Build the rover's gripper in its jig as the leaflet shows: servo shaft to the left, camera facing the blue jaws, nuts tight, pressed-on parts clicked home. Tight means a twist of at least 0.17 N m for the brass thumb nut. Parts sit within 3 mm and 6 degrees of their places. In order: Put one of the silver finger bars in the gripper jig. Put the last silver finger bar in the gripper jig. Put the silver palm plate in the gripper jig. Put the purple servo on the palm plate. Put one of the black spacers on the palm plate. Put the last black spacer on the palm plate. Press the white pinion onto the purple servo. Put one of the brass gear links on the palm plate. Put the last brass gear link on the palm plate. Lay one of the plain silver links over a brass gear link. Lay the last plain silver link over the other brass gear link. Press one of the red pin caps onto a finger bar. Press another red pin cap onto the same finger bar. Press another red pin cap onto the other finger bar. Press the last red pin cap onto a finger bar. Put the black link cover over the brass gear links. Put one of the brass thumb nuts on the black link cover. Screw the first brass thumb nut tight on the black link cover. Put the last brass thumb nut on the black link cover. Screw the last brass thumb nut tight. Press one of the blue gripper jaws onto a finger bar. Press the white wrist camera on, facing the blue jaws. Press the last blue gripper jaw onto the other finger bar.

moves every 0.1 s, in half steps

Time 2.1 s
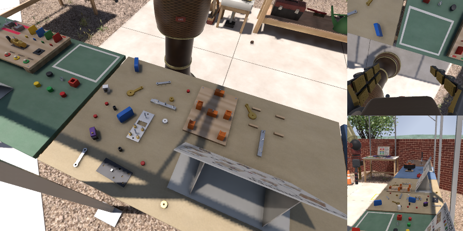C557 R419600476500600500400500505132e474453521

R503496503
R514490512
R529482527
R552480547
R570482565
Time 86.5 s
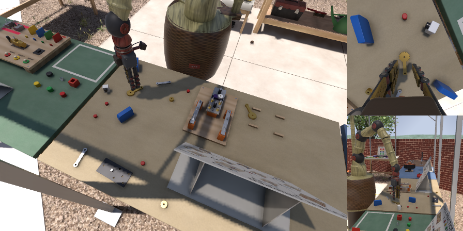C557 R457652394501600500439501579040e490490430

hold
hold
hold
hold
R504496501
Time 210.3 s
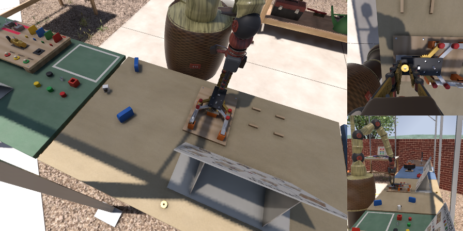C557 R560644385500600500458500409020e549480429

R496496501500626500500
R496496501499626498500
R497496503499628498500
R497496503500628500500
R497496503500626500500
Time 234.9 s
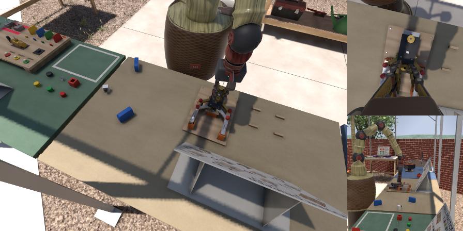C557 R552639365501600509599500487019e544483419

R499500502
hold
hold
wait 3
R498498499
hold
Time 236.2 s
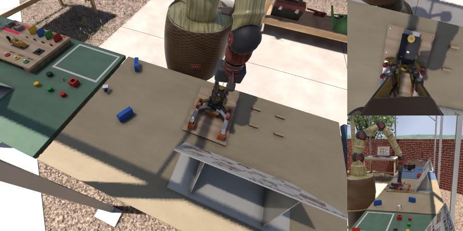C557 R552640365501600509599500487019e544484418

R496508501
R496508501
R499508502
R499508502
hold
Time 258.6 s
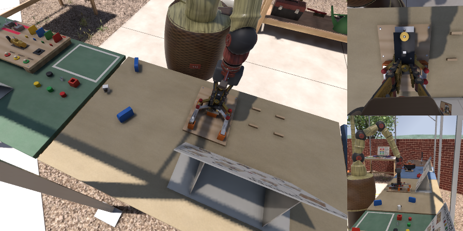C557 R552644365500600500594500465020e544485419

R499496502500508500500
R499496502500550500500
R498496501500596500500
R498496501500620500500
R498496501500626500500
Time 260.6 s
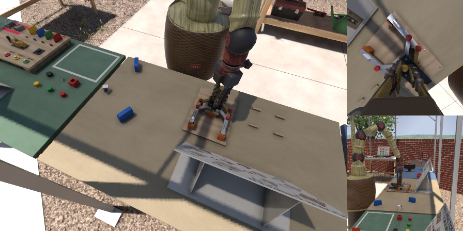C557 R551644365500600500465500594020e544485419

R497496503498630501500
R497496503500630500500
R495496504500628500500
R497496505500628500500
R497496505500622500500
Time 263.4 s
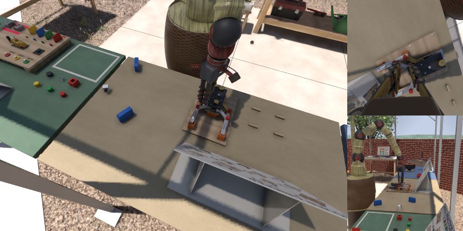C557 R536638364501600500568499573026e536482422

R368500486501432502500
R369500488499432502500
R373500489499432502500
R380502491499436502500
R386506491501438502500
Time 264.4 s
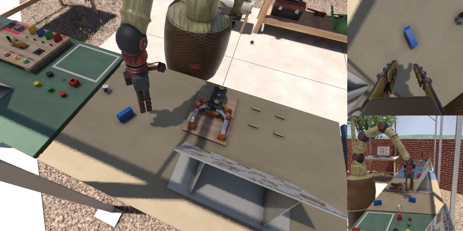C557 R476642356501600500466500594048e503492415

R384512489499440502500
R410516492501452504500
R438514494499468504500
R470508497499484504500
R492500500499494502500
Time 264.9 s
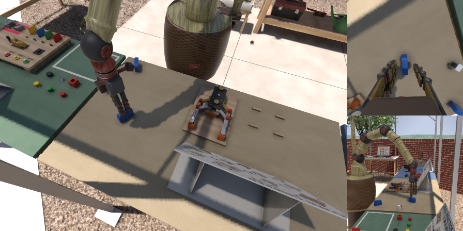C557 R451646354501600500431500572048e491499413

R502496501
hold
hold
hold
R504496501
hold
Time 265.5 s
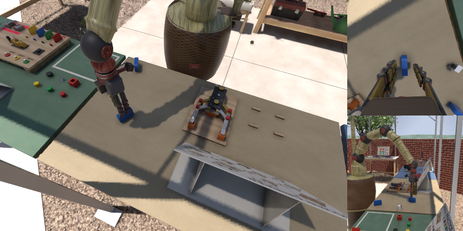C557 R451646353500600500431500572048e491499412

hold
hold
R514512510500500500486
R522528518
R523542520
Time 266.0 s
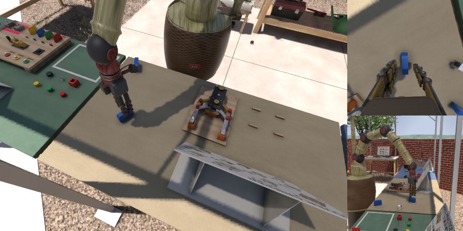C557 R454650356500600500431500572047e492500412

R514540510
R506536506
R503526503
R503512503
hold
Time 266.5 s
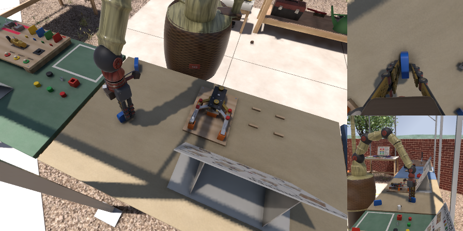C557 R455658356500600500431500572034e490505410

hold
R501496502500500500475
hold
hold
hold
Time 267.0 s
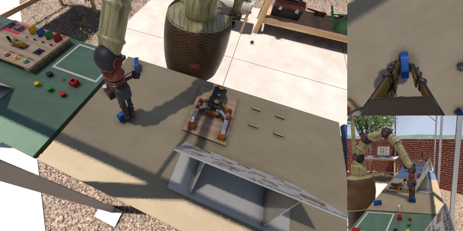C557 R455658356500600500431500572028e490505410

hold
hold
hold
hold
hold
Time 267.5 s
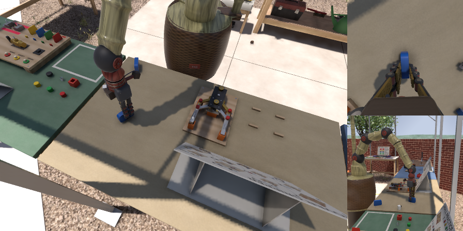C557 R455658356500600500431500572019e490505410

hold
hold
hold
R502468501
R502442501
R508434500
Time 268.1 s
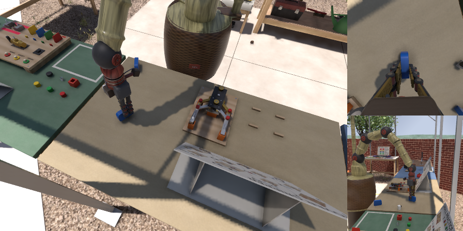C557 R455652356500600500431500572019e492501412

R523450501500498500500
R551462495500494500500
R581468490500488500500
R611472487502484499500
R627472484500482500500
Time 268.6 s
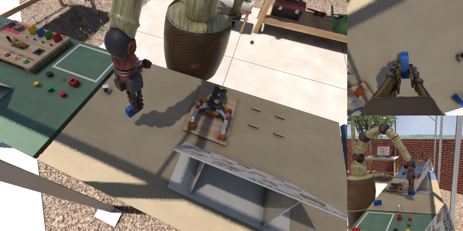C557 R470643354500600500425500567019e502493414

R619474485500482500500
R600480491499480498500
R573484492501480496500
R558486493499480498500
R570484491499482498500
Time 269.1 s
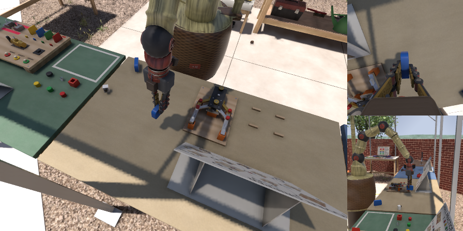C557 R493639351499600500415499553019e515488414

R595480488499482498500
R616476483499482498500
R624478483500484500500
R609484488500488500500
R581492492499490498500
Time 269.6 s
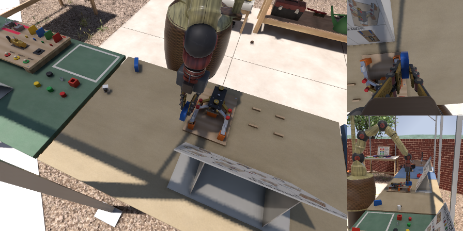C557 R520635347498600500409498541019e529485415

R545504497
R516512499
R500514500
R496508501
R499504502
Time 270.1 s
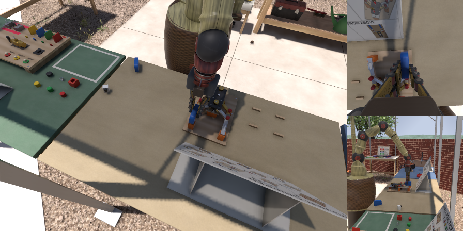C557 R527637346500600500408500538019e532487413

R499502502
hold
hold
hold
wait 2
R495496506
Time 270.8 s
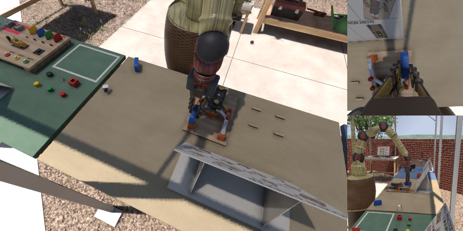C557 R527638346500600500408500538019e532487413

hold
hold
hold
R501502502
R501506502500498500500
R499508502
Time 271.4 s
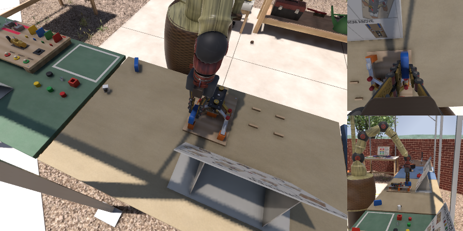C557 R526639347500600500408500538019e531487412

R499506502
R499508502
R499508502
hold
hold
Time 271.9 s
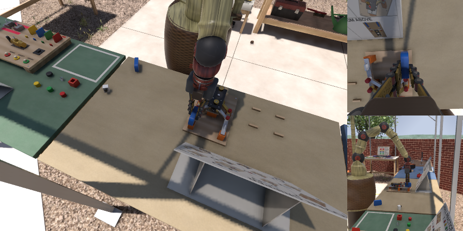C557 R526641347500600500407500538019e531489411

hold
hold
R499498502
R499504502
R499514502
R499518502
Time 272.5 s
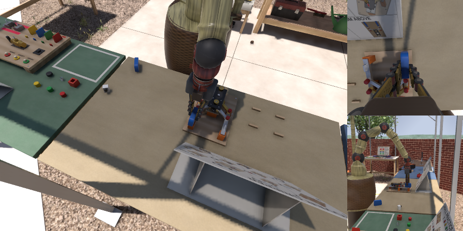C557 R526643347500600500407500538019e531490410

R499516502
R497518503
R497522503
hold
hold
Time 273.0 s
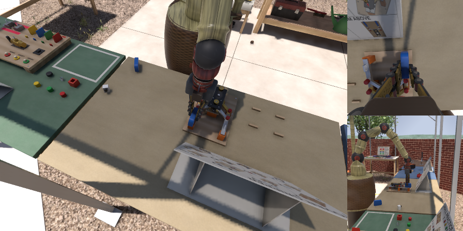C557 R526643347500600501407500538019e531491409

R497518503
R497508503
R497500503
R497494503
R497490505
hold
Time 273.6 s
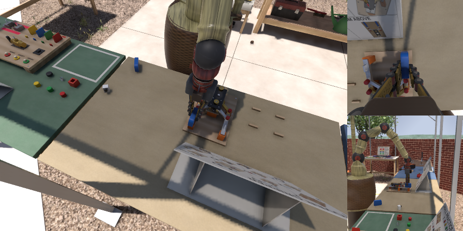C557 R526643347500600500407500538019e531490410

hold
hold
R499496502
hold
R499498502
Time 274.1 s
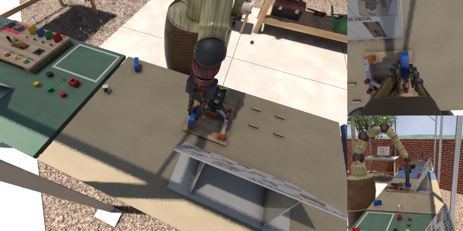C557 R526642347500600500407500537019e531489411

R497502503
R497504503500500500510
R497502503500500500507
hold
hold
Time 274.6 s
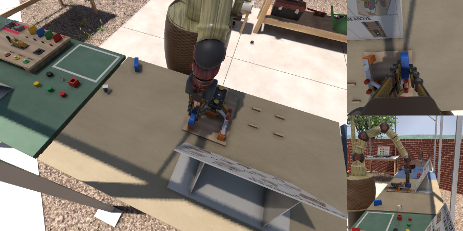C557 R526643347500600500407500537019e531490410

hold
hold
hold
hold
R499472502
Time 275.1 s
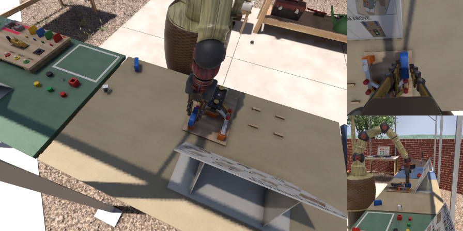C557 R526643347500600500407500537026e531490410

R499448502
R489442505
R475460514502496499528
R446478523502492499500
R418488531500488500500
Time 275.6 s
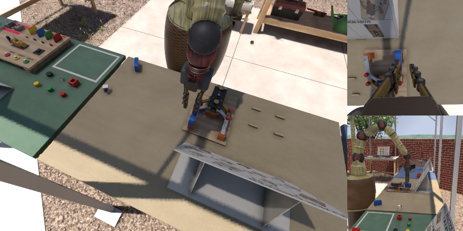C557 R519634350500600500406500534027e529484416

R393494545500484500500
R380492551500480500500
R375496555501480502500
R375498555501478502500
R377504554501476502500
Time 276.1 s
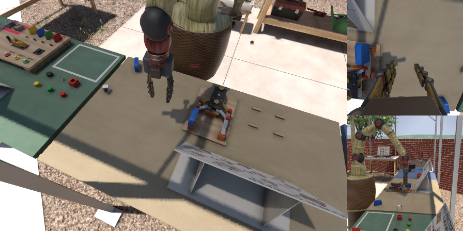C557 R489633362501600500401501517054e515482423

R376508553501474502500
R378516552501476504500
R378522552501478504500
R380526553501478504500
R380526553501478502500
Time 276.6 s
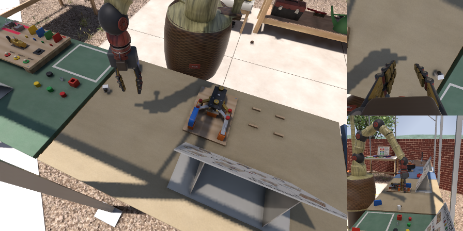C557 R458639375501600500400501496054e499486427

R382528553501480502500
R382528553501482504500
R385528550501482504500
R393528547501484504500
R415528536499488504500
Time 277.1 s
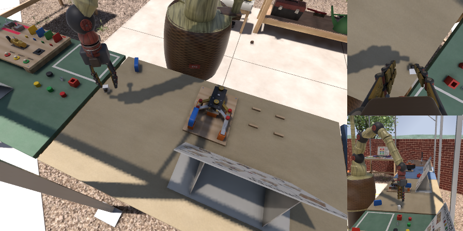C557 R431646386502600500402502482054e480495430

R443524526499492504500
R473512514
R491502505501498502500
hold
hold
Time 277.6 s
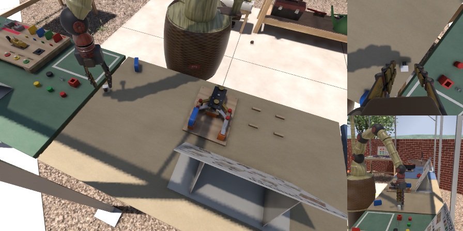C557 R423649390501600500402501478054e475498430

hold
hold
R504496501
R506496500
hold
hold
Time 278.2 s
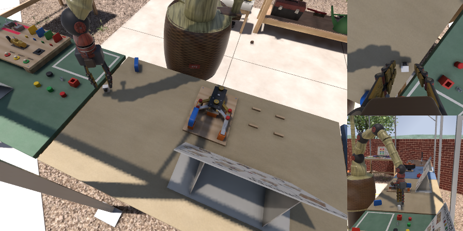C557 R424649389500600500402500478054e476498430

hold
R500520519500500500486
R497540532
R501550529
R499536511
